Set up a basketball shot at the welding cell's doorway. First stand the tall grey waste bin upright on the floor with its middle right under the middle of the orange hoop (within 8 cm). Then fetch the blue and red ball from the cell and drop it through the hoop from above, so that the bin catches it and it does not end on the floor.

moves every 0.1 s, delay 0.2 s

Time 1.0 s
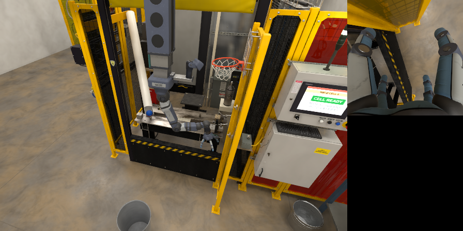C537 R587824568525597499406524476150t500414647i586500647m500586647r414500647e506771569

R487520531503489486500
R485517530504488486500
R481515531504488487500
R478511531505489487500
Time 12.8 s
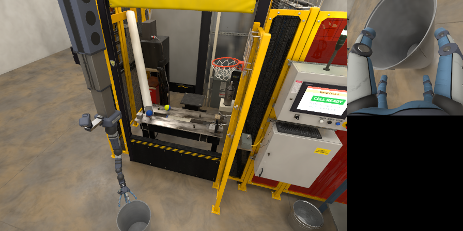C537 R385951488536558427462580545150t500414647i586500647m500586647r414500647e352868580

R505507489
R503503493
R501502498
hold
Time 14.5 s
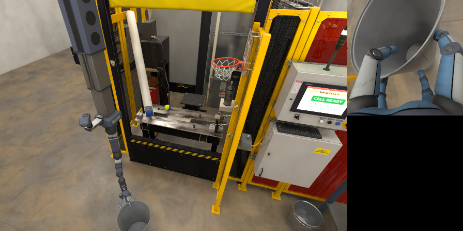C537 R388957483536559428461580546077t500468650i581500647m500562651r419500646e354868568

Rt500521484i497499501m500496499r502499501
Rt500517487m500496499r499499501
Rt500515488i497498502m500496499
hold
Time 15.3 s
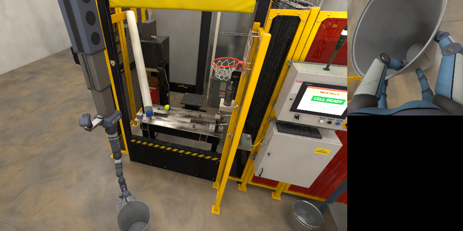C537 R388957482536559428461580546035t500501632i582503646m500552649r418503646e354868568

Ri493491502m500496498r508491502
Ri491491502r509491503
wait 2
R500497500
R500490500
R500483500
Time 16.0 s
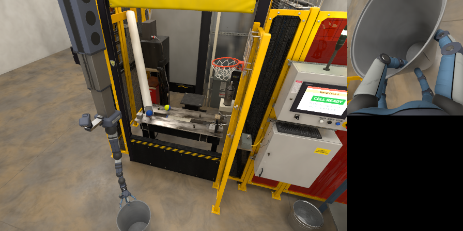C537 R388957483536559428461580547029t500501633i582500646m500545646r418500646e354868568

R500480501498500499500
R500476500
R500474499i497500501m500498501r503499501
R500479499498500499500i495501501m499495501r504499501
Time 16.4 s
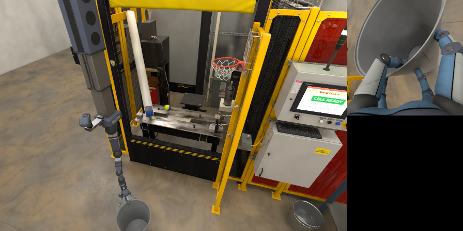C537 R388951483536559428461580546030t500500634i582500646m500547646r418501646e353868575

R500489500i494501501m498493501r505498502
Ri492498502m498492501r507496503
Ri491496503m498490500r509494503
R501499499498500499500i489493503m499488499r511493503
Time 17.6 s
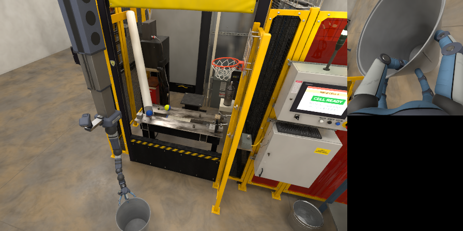C537 R388944483536558427462581545030t500501633i582501646m500548646r418503646e352868581

B501512518
R502498499 B501518528
B501524537
B502530545
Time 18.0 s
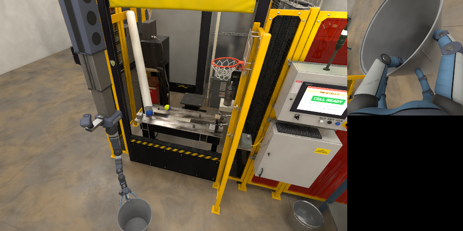C537 R392944483538558428461581544031t500500635i581498646m501547645r419500646e354868580

B502535553
B501539560
B501543565
Ri498503502m498498501r502499502 B501547570
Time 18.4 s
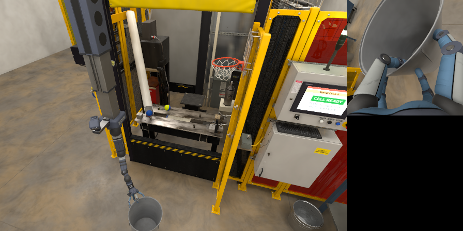C537 R415943483547558433455581538030t500500634i581498646m501547646r419500646e364868574

Ri497505502m497497501r503499502 B501549575
Ri496505502m497495501r504498503 B501551578
Ri494502502m497492500r506497502 B501552579
Ri493497502m499489499r508496502 B501553580
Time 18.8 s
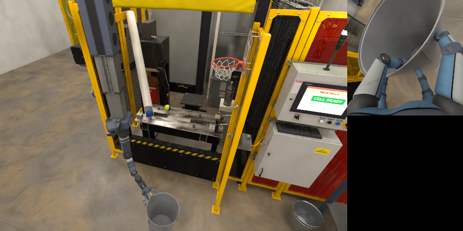C537 R452943491560558445448581528031t500501634i582502646m500548647r418501646e382868569

Ri492491501m501487498r507496501 B501552580
B501551578
B501549575
B501547571
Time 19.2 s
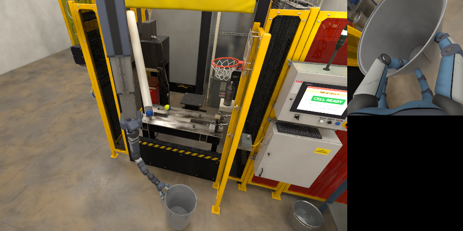C537 R486943506571558459443581516031t500501634i581505647m498548647r418500647e404868568

Ri499497501m501498499r503499501 B501544566
Ri498496502m502497499r505498502 B501539560
Rm502496499r507497502 B502534553
Ri495494503m502493499r508494502 B502530545
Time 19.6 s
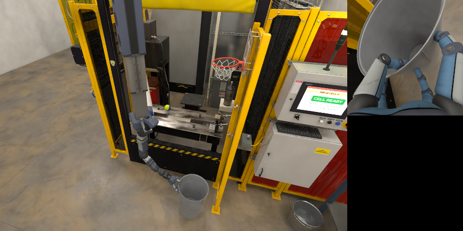C537 R521943533579558478441581502029t500501633i581501646m499546647r418501646e423868572

Ri494493502m502491500r510491502 B502525537
Ri492493501r511491502 B501519528
B501512519
B500506510
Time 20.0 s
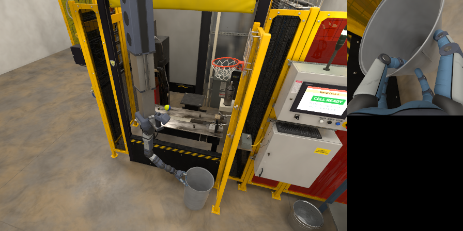C537 R537943552581558490442581493030t500500634i582500647m500547646r419502646e435868576

hold
hold
hold
hold
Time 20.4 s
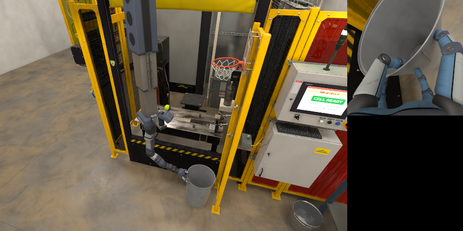C537 R541943558581558493442581491029t500500634i581499646m500546647r419500646e438868578

hold
hold
R501500500
R507507500500500497500
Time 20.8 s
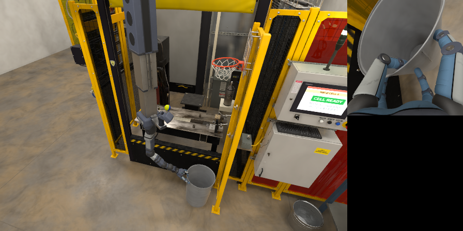C537 R540943557581558493442581491029t500500634i581499646m500546647r419500646e438868577

R512514500500499495500
R512516500
R508516500499500497500
R503516501
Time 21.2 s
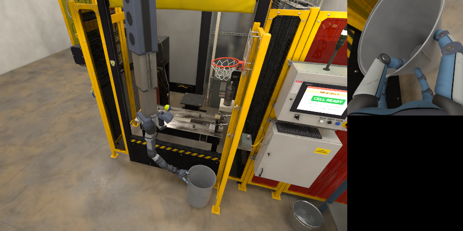C537 R544948557583555493444583491029t500500634i581499646m500545647r419500646e443868575

R502513500500500498500
R501511499
R501510499
R499506501i498501501m500501500r501501501
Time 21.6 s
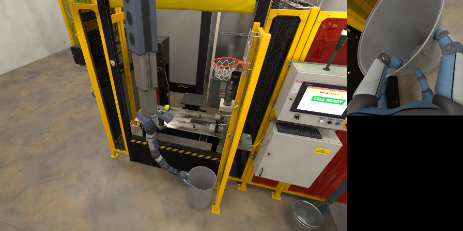C537 R546955557584554493446583490029t500500634i581499646m500545647r419500646e453868572

R498504503i497502501r502504502
Ri495502502m500503500r503507502
Ri493500502r506505503
R500503503500499501500t500507493i493499502r506502502
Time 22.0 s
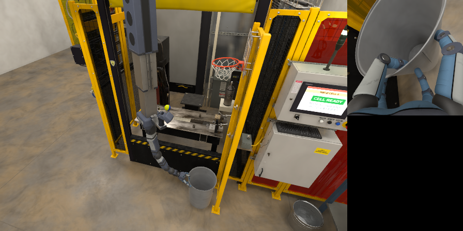C537 R546956557584553493446584490029t500501632i583501646m500547646r417501646e457867570

R499503503t500502499i498499501r502498501
Rt500499501i501499500r500497500
Rt500498501m501500500r499497500
Rt500497502i501500500m500501500
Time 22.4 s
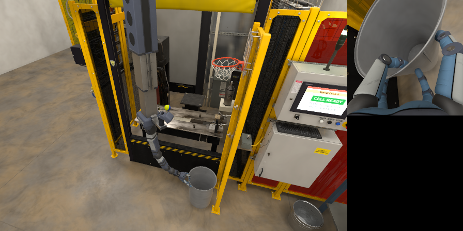C537 R546956557584554493446583490030t500501633i583502646m500548646r416504646e458867570

Rt500499499i501500500m500502500r498499499
R498500502t500498499i503499500m500504500r496500500
R495495502t500489502i503498501m500507500r497500500
R493490501t500473507i501497501m500510500r499499500
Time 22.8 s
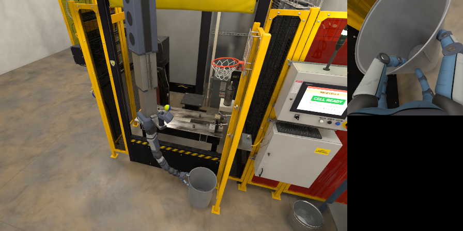C537 R546957557584554493445583490035t500497635i586503645m500548646r415501646e458867570

R490485502499500501500t500458509i499496502m500511500r502499501
R491480502497500501500t500464508i498498501m500512500
R493472503495499501500t500470505i498500501m500512500
R494464503494498502500t500477502m500512500
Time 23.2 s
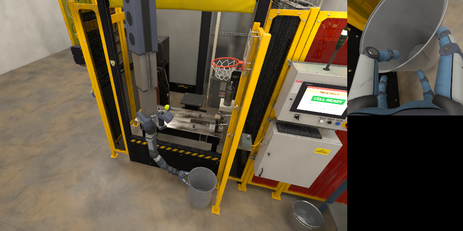C537 R542952558583555493445582489077t500466643i588500646m500559646r413501646e449868573

R495458504493498502500t500479501m500512500
R495457504493498502500t500480500m500512500
R496463503494498502500t500482500m500512500
R498472502495499501500t500484500m500511500
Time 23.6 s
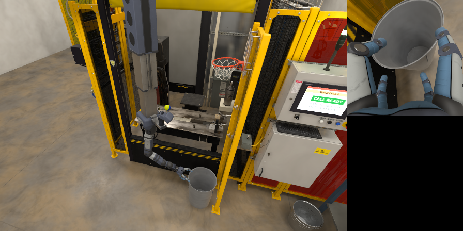C537 R539936560582557490442579480122t500435646i587500647m500573647r414500647e433867578

R500484501497499500500t500488500
Rt500493500
hold
R500500500
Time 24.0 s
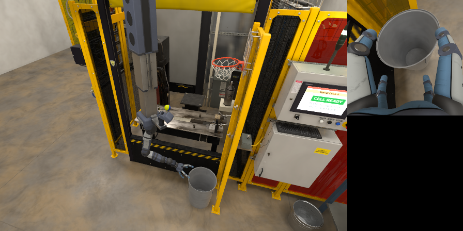C537 R538926560581558488441576474150t500416646i587500647m500586647r414500647e426866578

R501498502t500503500i498500500m500498500r502500500
R504492510499497500500t500507500i494500500m500495500r505500500
R507483520498493500500t500510500i491500500m500492500r508500500
R509475529498489500500t500511500i490500500m500490500r510500500
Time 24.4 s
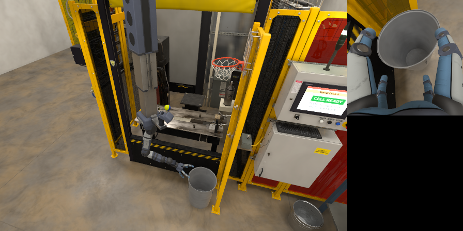C537 R539925561581558489441577473150t500416647i585500647m500585647r415500647e426866578

R509471536498487500500t500509500i490500500m500489500r511500500
R509469540498486499500t500507500i489500500m500489500r511500500
R508468541498486499500t500505500i490500500m500489500r511500500
R506467542498486499500t500504500i489500500m500489500r511500500
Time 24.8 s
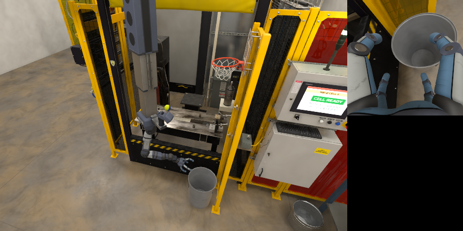C537 R542914575582558500447575461128t500429647i573500647m500573647r427500647e425866575

R504467542498486499500t500505500i489500500m500489500r511500500
R501468543498486500500t500506500i491500500m500496500r504500500
R499468543498486499500t500508500i496500500m500496500r504500500
R497468543499486499500t500508500i497500500m500497500r504500500
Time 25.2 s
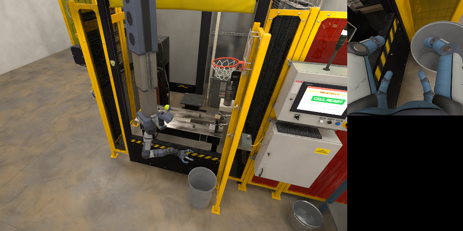C537 R544899594581557515457574449109t500434647i560500647m500560647r440500647e428866571

R495469543499486499500t500502500i492500499m500491499r509500499
R493469543498486499500t500497500i499500500m500500499r501500500
R492469543498486499500t500499500m500499500r500499500
R489469543499487499500i501500500m500501500r499500500
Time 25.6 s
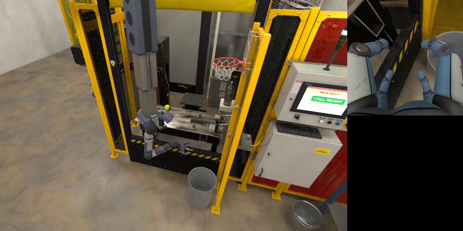C537 R543885613577556530470573439097t500441647i554500647m500555647r446500646e433867570

R487469542499487499500t500509500i488500499m500487500r512500499
R484470542498487499500t500501500i501500500m499500500r499500500
R483470541498486498500t500501500i501500500m499500500r499500500
R480471542499486498500t500499500i507500500m500507500r494500500
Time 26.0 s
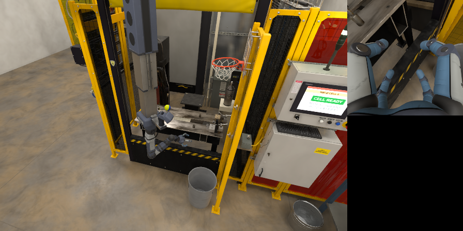C537 R537871632570556543484572432091t500444647i550500647m500551647r449500646e442868573

R478472543499486499500
R476474542499486499500t500501500r498500500
R474474542498486498500m500501500
R472476540498486498500
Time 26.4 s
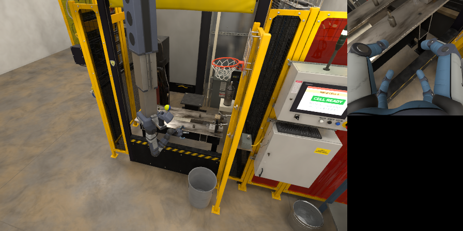C537 R530860647563556554499570429096t500443647i555500647m500555647r445500646e451868580

R471477539498486498500
R468478539498485498500
R466480538498485498500
R464483537498485498500
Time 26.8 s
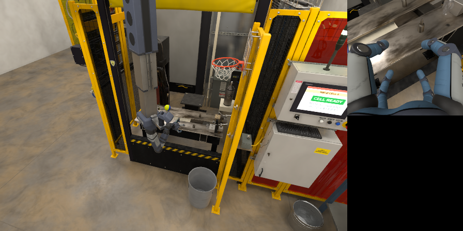C537 R516848667551556566518567428096t500444647i556500646m500556647r444500647e458866590

R463484535498485498500
R461486534498485498500
R459489533498485497500
R458491531498485497500
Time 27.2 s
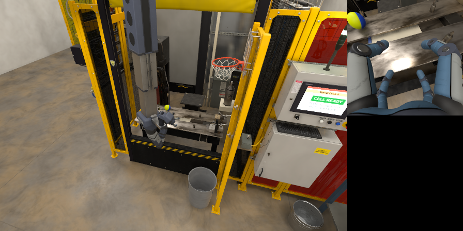C537 R500841683537556574537564432096t500444647i556500646m500556647r444500647e460862603

R456493530498485497500
R455494528498485497500
R454496526498485497500
R452497523498485497500
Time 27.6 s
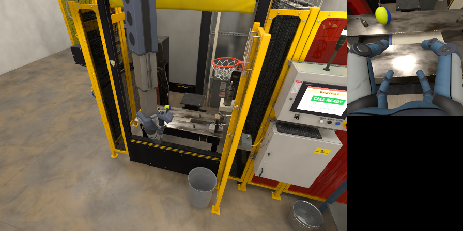C537 R480837697523558578554559440096t500444647i556500646m500556647r444500647e457858613

R451497521499486497500
R450498519499486498500
R450500517499486498500
R449501515499487499500
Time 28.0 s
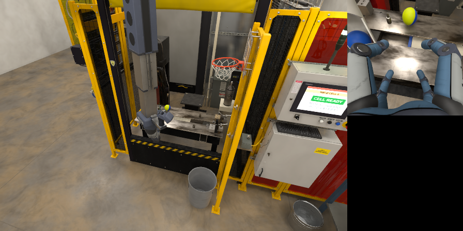C537 R459836707509559580569555452096t500444647i556500646m500556647r444500647e451855620

R449502513499488499500
R450503510499489500500
R454504507498490500500
R461504505499492500500
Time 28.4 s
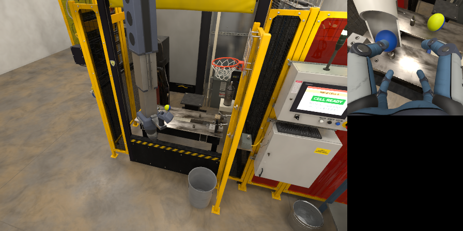C537 R436836714495561579578552465096t500444647i556500646m500556647r444500647e443852624

R471503503500494500500
R484502501
hold
R499500500500499500500
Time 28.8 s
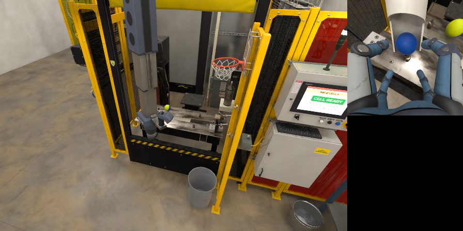C537 R421838716487562578581551473096t500444647i556500646m500556647r444500647e437851625

hold
hold
hold
hold
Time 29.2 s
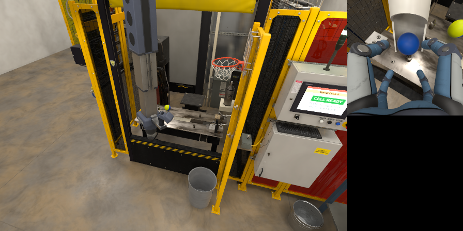C537 R420838716486562577581551473096t500444647i556500646m500556647r444500647e436851625

R501508511
R500517522500501500500
R499521529
R498522530
R498520526
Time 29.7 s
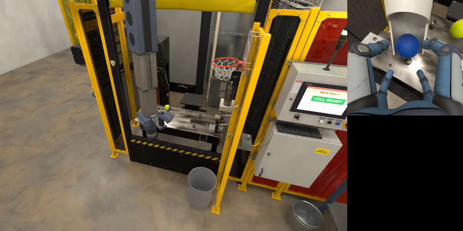C537 R420842720487562577581551473096t500444647i556500646m500556647r444500647e437851626

R498516520
R498512515
R498510513500501500500
R498509512
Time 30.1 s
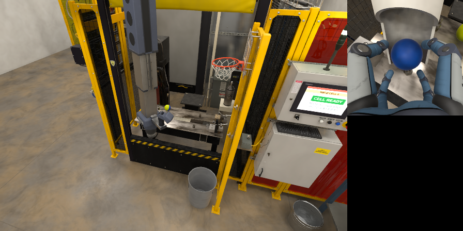C537 R419851732487562577581551472096t500444647i556500646m500556647r444500647e437849628

R498509511
R500505507
hold
R501502503
